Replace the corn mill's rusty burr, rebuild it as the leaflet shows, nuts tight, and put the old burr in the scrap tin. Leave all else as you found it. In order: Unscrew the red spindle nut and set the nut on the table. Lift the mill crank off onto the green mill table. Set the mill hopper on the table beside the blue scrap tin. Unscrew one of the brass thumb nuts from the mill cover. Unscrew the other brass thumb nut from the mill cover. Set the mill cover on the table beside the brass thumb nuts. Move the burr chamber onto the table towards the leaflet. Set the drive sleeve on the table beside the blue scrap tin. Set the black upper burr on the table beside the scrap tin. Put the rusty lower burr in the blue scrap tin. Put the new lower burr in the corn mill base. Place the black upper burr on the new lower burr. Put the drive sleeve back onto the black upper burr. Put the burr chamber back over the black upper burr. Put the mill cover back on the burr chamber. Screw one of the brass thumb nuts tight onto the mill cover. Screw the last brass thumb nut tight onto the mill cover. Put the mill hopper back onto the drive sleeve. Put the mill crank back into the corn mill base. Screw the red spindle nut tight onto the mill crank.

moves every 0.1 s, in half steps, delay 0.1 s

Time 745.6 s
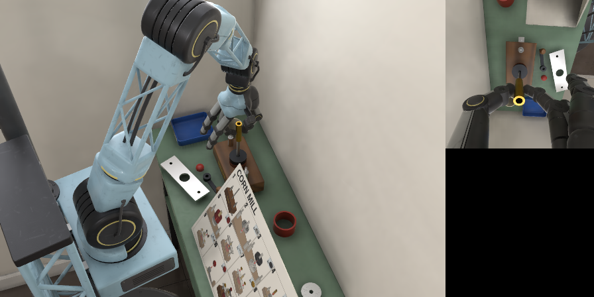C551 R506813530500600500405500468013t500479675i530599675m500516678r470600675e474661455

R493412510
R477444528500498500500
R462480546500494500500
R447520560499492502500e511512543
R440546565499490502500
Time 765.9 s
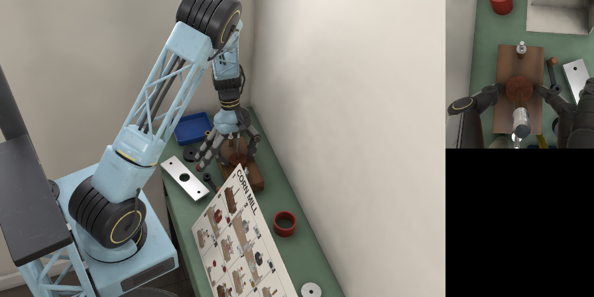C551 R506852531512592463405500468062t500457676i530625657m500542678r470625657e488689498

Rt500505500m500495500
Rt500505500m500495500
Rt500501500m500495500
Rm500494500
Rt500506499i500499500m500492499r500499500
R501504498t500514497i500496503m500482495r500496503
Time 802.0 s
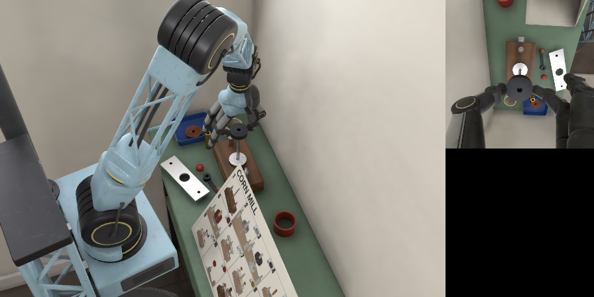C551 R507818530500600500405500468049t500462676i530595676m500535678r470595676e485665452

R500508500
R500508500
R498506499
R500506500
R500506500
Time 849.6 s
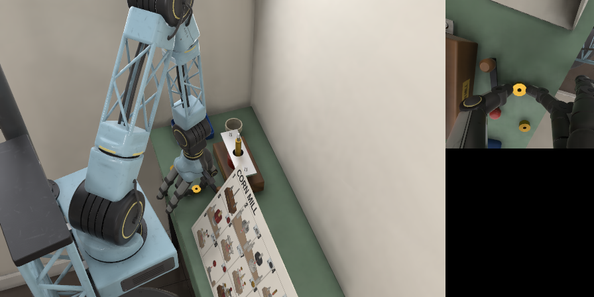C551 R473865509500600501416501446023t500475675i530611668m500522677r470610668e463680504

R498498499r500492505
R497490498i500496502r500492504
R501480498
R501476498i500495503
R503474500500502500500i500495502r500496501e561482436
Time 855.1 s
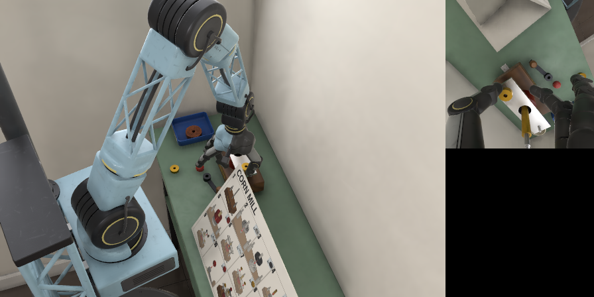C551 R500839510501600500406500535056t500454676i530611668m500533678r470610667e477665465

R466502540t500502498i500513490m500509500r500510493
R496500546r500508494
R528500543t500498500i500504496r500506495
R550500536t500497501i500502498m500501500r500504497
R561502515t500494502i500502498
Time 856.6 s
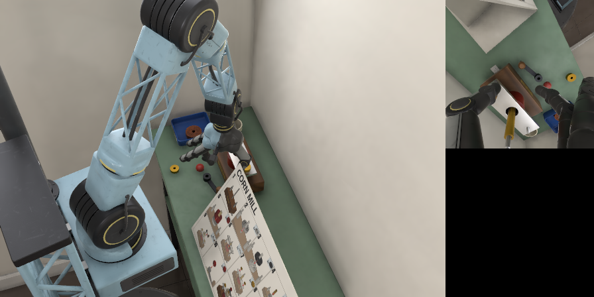C551 R495839515500600500406500535063t500456676i530622660m500542678r470624657e476666469

R556502545t500503500
R563502516t500497500
R558502488t500492501
R534500463t500489501
R505500449t500488502
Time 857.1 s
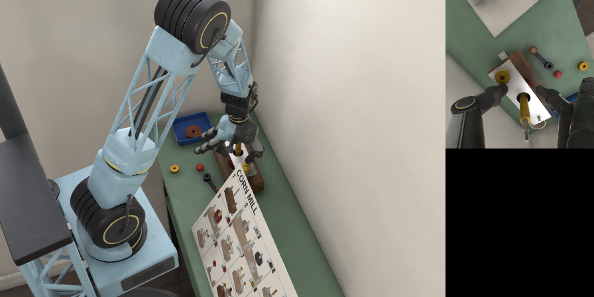C551 R508839519500600501406500533059t500460675i530622660m500542678r470624657e482668468

R469502448t500491501
R446502458
R437502484t500501500
R443500511t500506500
R467500535t500509500
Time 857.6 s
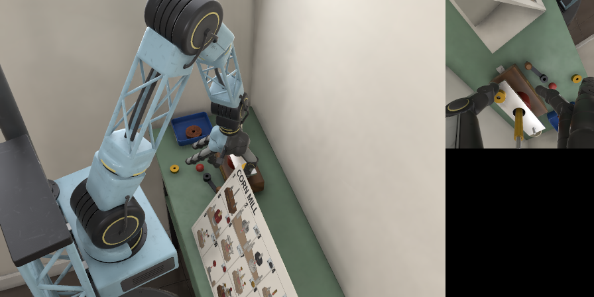C551 R498839510500600501406500534073t500446676i530622660m500542678r470624657e478666466

R495500551t500510500
R530502554t500508500
R554502544t500502500
R563502516t500497500
R558502488t500492501
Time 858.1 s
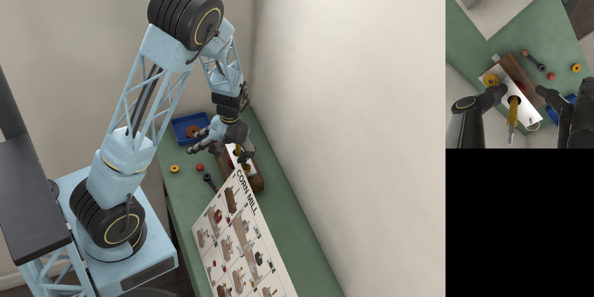C551 R502839521500600500406500534055t500464675i530622660m500542678r470624657e479668471

R534502463t500489501
R509500450t500488501
R494500461t500492501
hold
hold
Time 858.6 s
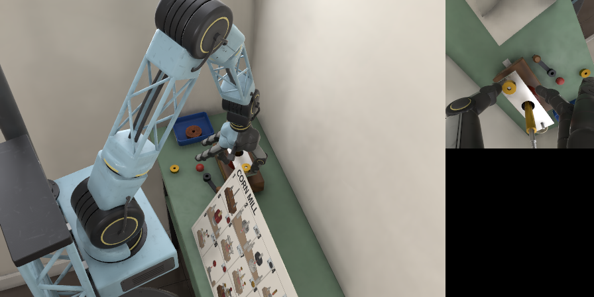C551 R507839514500600501406500533068t500451676i530622660m500542678r470624657e483668466

Rt500501500
R495500496t500502500
R471502486t500503500
R445502477t500504500
R431500487t500507499
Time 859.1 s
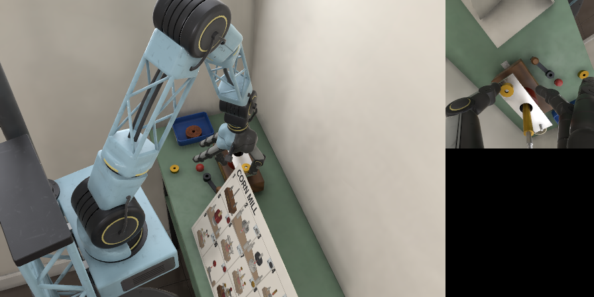C551 R504840512500600500406500534072t500447676i530622660m500542678r470624657e481667466

R440500511t500511499
R471500536t500511499
R505500548t500505500
R536500546t500501500
R555500537t500497500e528518513
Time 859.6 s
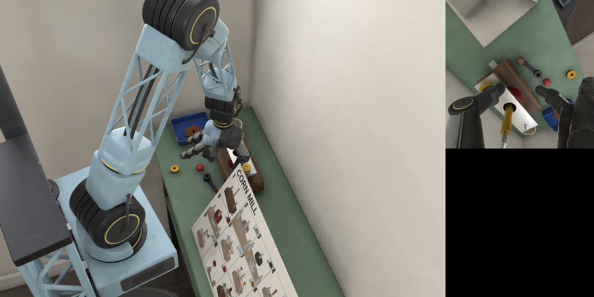C551 R496840517500600500406500533060t500459675i530622660m500542678r470624657e477666470

R563502516e530516502
R557502490500500500500t500490501
R529500464t500489501
R496500450t500492501
R464500451t500495501
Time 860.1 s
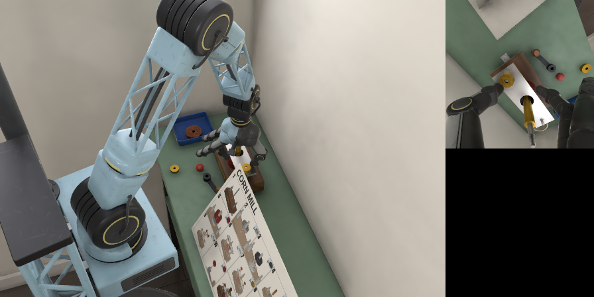C551 R507840516500600500406500533068t500451676i530622660m500542678r470624657e482668468

R442500458t500500501
R434500482t500506500
R443500508t500510500
R473500534t500512499
R504500550t500510499
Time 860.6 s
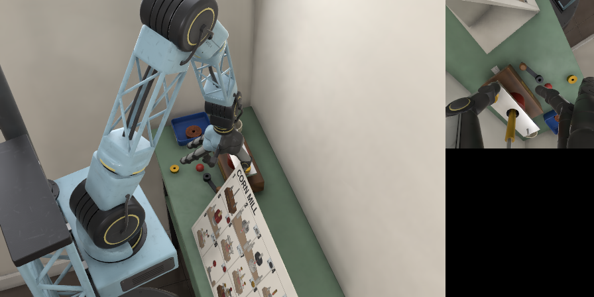C551 R495840512501600500406500534069t500450676i530622660m500542678r470624657e476665468

R536500549t500505499
R558502539
R564502514t500496501
R555502488t500492502
R527500463t500490502
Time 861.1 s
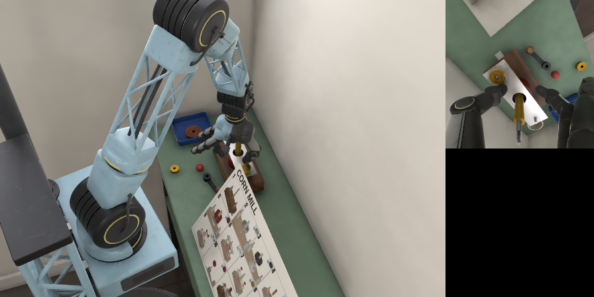C551 R506840521500600500406500533058t500461675i530622660m500542678r470624657e482669470

R496500450t500491501
R463500449t500494500
R440500457t500499500
R432500481t500505500
R443500508t500511500
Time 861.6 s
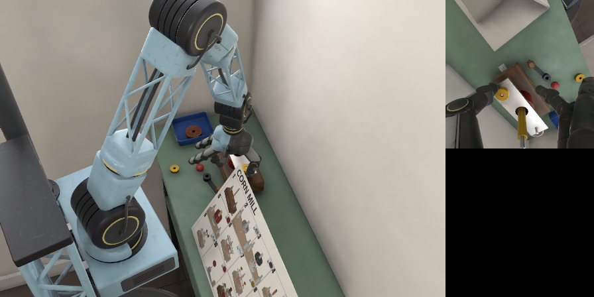C551 R499840510500600500406500534075t500444676i530622660m500542678r470624657e478666467

R473500534t500513500
R504500550t500511499
R536500549t500504499
R556500538
R562502513t500495501
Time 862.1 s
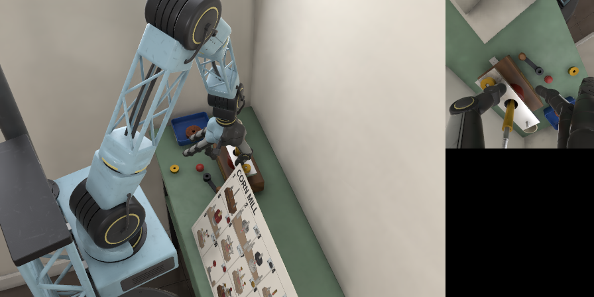C551 R500840521500600500406500533056t500463674i530622660m500542678r470624657e479668471

R555502488t500491502
R527500463t500490502
R502500452500498500500t500500501i500503497m500499500
R501500461500484500500t500500499m500495500e497492480
R512500474500470500500t500501499m500492500e508498481
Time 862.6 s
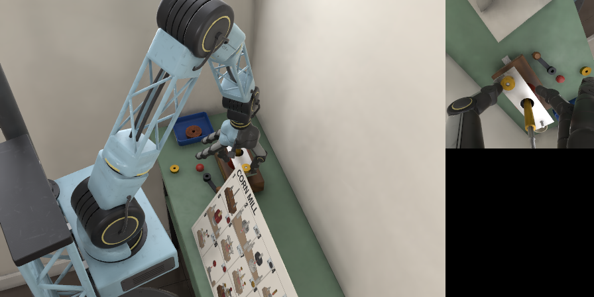C551 R507840515500600500405500531066t500453677i530621660m500542678r470624657e483668468

R521498485500462500500m500489500e520502480
R523498489500462500500t500510499i500503498m500488498r500499501e524504478
R517500493500460500500t500524495i500499500m500471490r500496504e521506481
R512500494498456499500t500500501i500504497m500500501r500500499e518506481
R505500496498438499500t500496501m500507503e522506479
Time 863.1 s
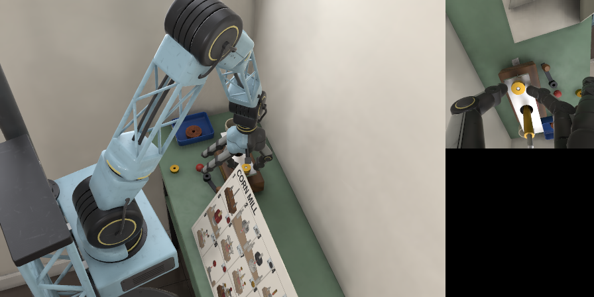C551 R512840512500600500400500492029t500468674i530621660m500520674r470622660e488669462

R504500498500420500500t500495502m500510504r500503497
R501500498500408500500t500504501
R501500498500412500500t500509500
R498502499500444500500t500504499i500500501m500492498r500499501
R500506500t500514496i500495505m500474492r500495504
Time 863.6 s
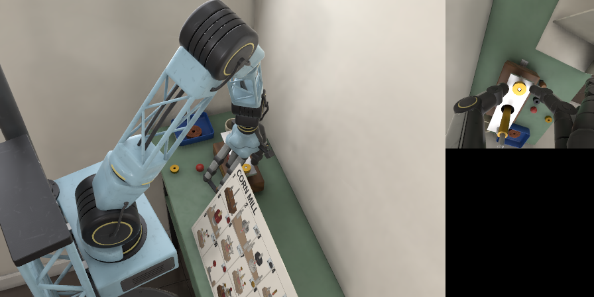C551 R512840512500600500428500430038t500467676i530625657m500529678r470625657e496672454

Rt500502500i500499500m500498500r500501500
Ri500501499m500500501r500501499
Rt500507499i500498501m500487496r500496504
Rt500510497i500492506m500482494r500493506
Rt500512496i500492506m500480492r500492506
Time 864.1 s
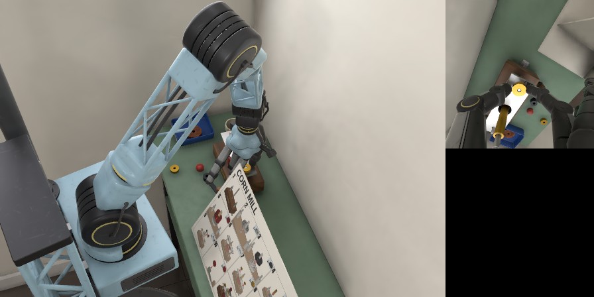C551 R512841512500600500429499430025t500473675i530622659m500521677r470622659e496672455

Rt500522491i500492506m500464482r500492506
Rt500529486i500492505m500455473r500492506
Ri500492505r500492505
Rt500531486i500492505m500453472r500492505
Ri500492504r500492505
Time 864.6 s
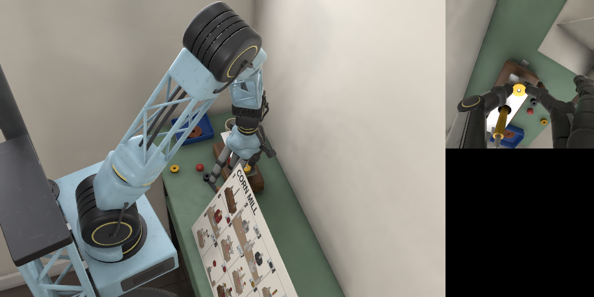C551 R512841512499600500428499430022t500475674i530609668m500520676r470609669e496672455

Ri500493504r500492505
R500498500501502498500i500494504r500492504
R500498500501514498500
R500498500500528500500i500494503r500497501
R502498501500538500500r500496501
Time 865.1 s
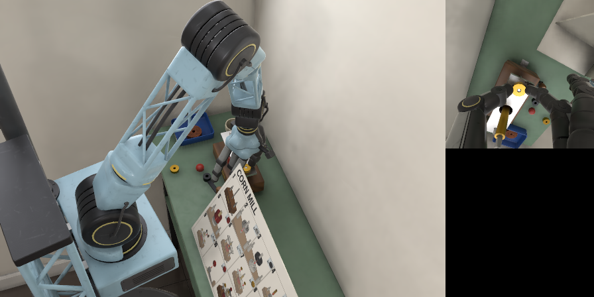C551 R512841512500600500424500435022t500475674i530599674m500520676r470598675e495672455

R502498501500540500500
R500498500501538498500
R500498500500538500500
R500498500500540500500
R502498501500540500500
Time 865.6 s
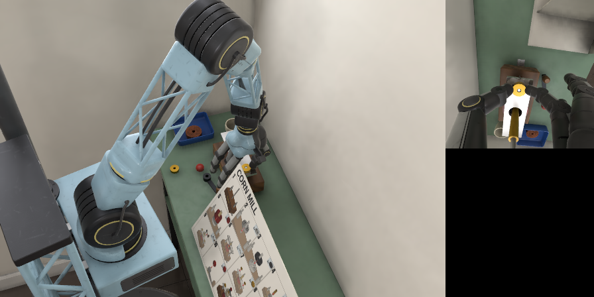C551 R512841512500600500407500464022t500475674i530596676m500520676r470594676e492671459

R502498501501540498500
R502498501501538498500
R502498501500530500500
R502500501500522500500
R501500498500516500500
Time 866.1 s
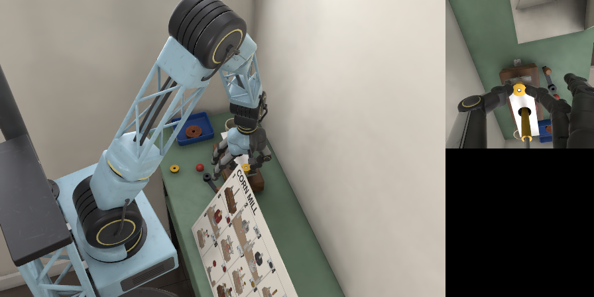C551 R512841512500600500400500495022t500475674i530596676m500520676r470594676e489670462

R501498498500516500500
R500500500500498500500
hold
hold
hold
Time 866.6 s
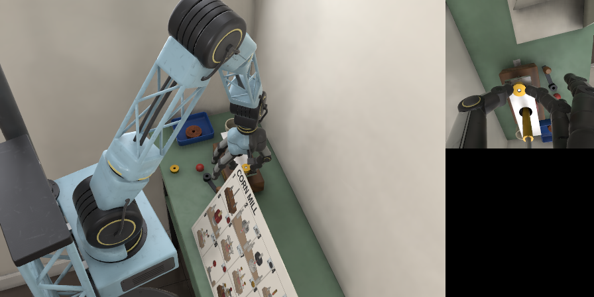C551 R512841512500600500400500495022t500475674i530596676m500521677r470594676e489670462

hold
Rt500524490m500460479
Rt500509497m500483494
Rt500499500m500499500
Rm500501500
hold
Rt500500499
Rt500497500i500504498m500502500r500504498
hold
R500498500t500497500
R500476500t500499500
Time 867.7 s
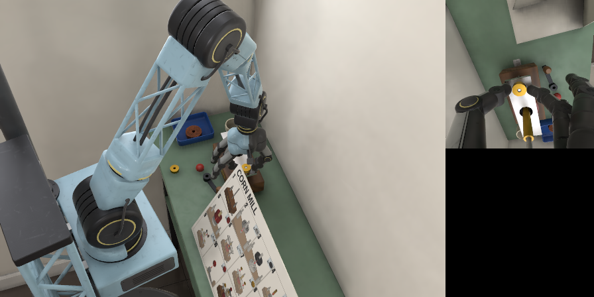C551 R512840512500600500400500496031t500471674i530599674m500525677r470597674e489670462

R500450500500498500500t500500501i500508496m500502500r500508496
R492418501500492500500t500500501i500516491m500503500r500513493
R481400506500486500500t500499501i500519488r500519488
R461400513500482500500t500499501i500515490m500503501r500514491
R438412521500480500500i500510492r500510493
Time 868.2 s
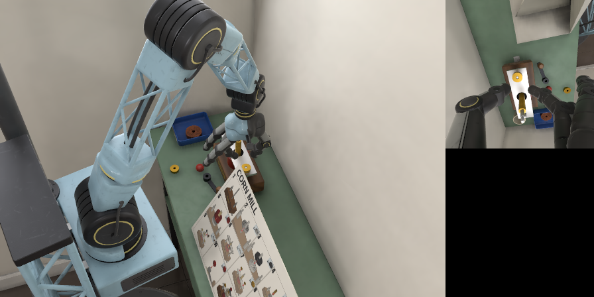C551 R508821513501600500401501488035t500470675i530618662m500528677r470615664e475660450

R414442529499476502500i500506495r500507495
R398470535499474502500r500506495
R391500537499472502500i500502498r500505496
R391520535500472503500
R395538533500472503500
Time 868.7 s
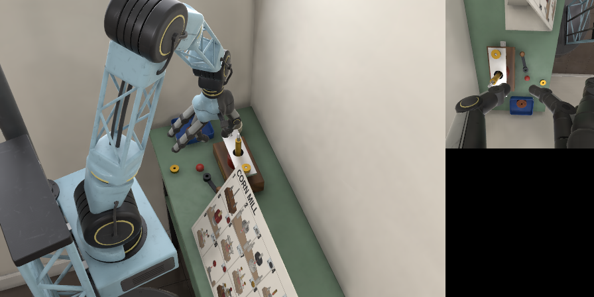C551 R483814521501600500406501465036t500469676i530624657m500529678r470624657e463656451

R399550530500474503500
R407564526502474501500
R418574522502476501500e536532576
R431586517502476501500e557548585
R445596514500478503500e565560594
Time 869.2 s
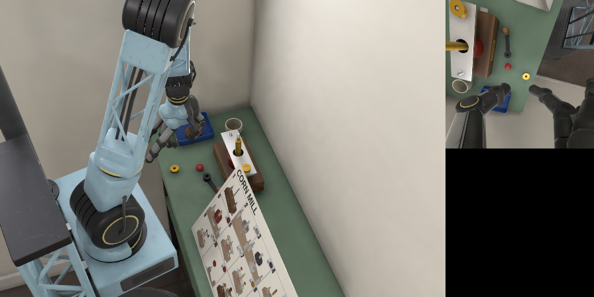C551 R461831528501600500416500445036t500469676i530625657m500529678r470625657e471663469

R460598511500482503500e547562598
R474594506502486501500e517556599
R487574501501490498500e489540581
R497552498e478526558
R501526498e482512531
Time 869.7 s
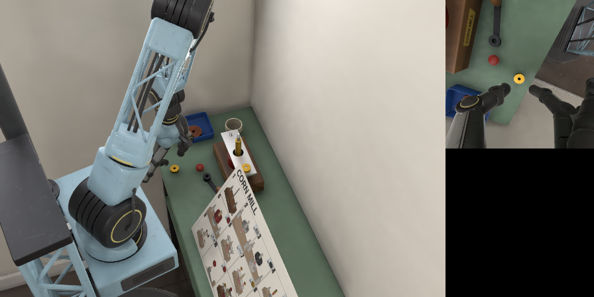C551 R455853529500600499423500436036t500469676i530625657m500529678r470625657e475676491

Re491502513
hold
hold
R502514501
R502530501
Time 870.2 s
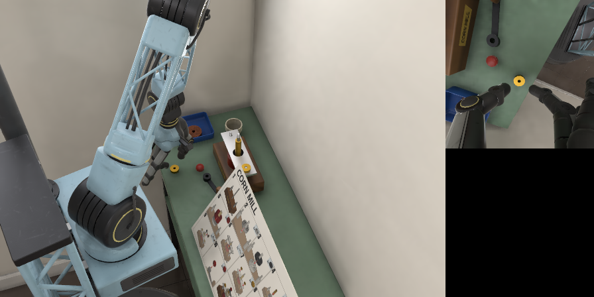C551 R455855529500600500423500436036t500469676i530625657m500529678r470625657e474677494

R499544502
R500546500
R500536500
R500524500
R500512500
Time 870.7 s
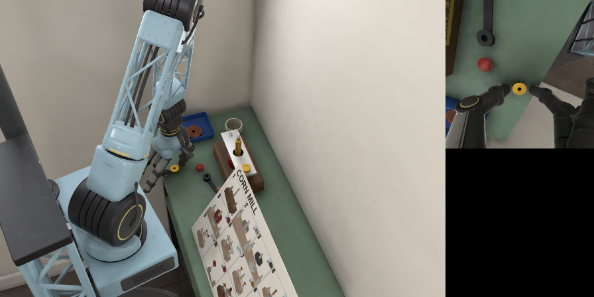C551 R455864529500600500423500436036t500469676i530625657m500529678r470625657e469683505

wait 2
Rt500501500m500499500
Rt500504500m500496500
hold
Rt500504500m500496500
Rt500504500m500496500
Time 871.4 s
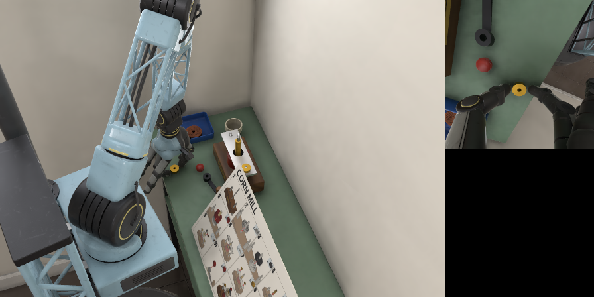C551 R455865529500600500423500436031t500471676i530625657m500526678r470625657e468683505

Rt500504500m500496500
Rt500505500m500496500
Rt500500501m500500501
Rt500505499i500498502m500492498r500498502
Rt500510496i500493506m500484494r500493506
Rt500514494i500493506m500478491r500493506
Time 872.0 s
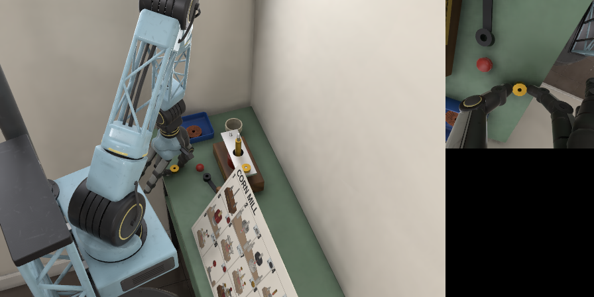C551 R455865530501600500423501436026t500474676i530624658m500523678r470624658e467683505

Rt500514495i500492506m500481492r500492506
Rt500515495i500492506m500480492r500492506
Rt500514496i500492506r500492506
Ri500492505r500492505
R501498498i500492505r500492505
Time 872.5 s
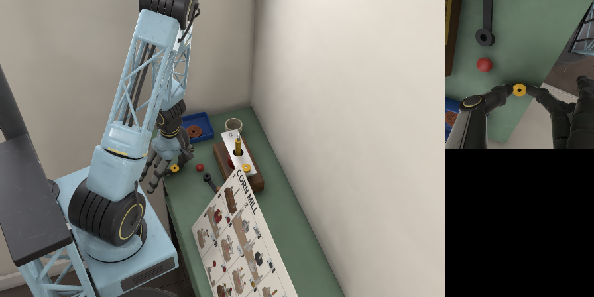C551 R455865530501600500423501436023t500475675i530612667m500522677r470613667e467683505

R504478501i500492505r500492505
R512454504t500514495i500492505r500492505
R535434510502504501500i500493504m500479492r500492504e549464419
R554428517500508503500e535460417
R572428527499512502500e524462423
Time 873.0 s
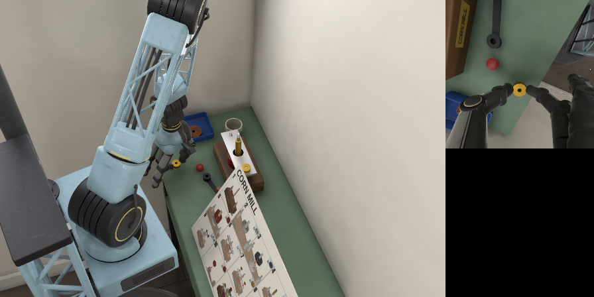C551 R460855531501600501422501438023t500475675i530600675m500522677r470599675e475676491

R581430531499516502500i500498501r500497501e527472428
R587434533500516500500
R591440534500516500500
R595446539500516500500
R597452540500516500500
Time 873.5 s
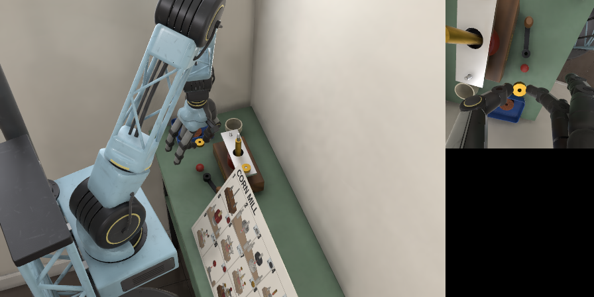C551 R481838539500600500414500448023t500475675i530598676m500522677r470595676e483672475

R590468536500514500500
R578484532501510498500
R554506524
R528520513
R508520503
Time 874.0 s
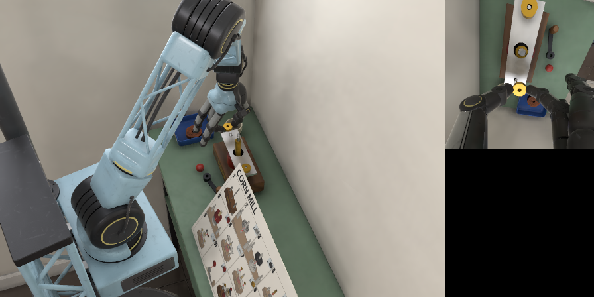C551 R499833547500600500410500456023t500475675i530597676m500522677r470595676e490675474

hold
hold
hold
hold
R503502500
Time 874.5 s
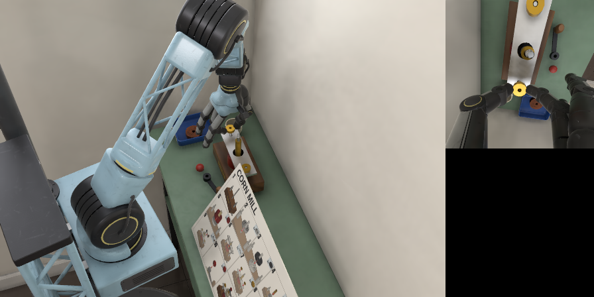C551 R500835547500600500410500456023t500475675i530597676m500522677r470595676e491676475

hold
R503504500
R501506498
R500510500
R500510500
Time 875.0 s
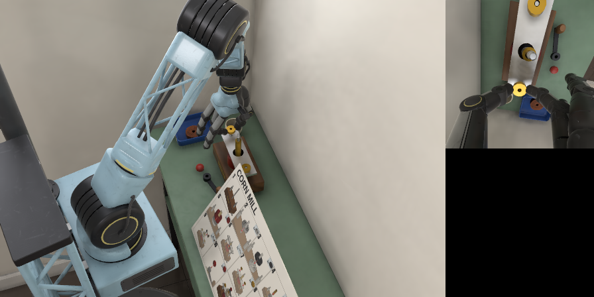C551 R501837547500600500410500456023t500475675i530597676m500522677r470595676e492677476

R500508500
R500508500
R500508500
R500508500
hold
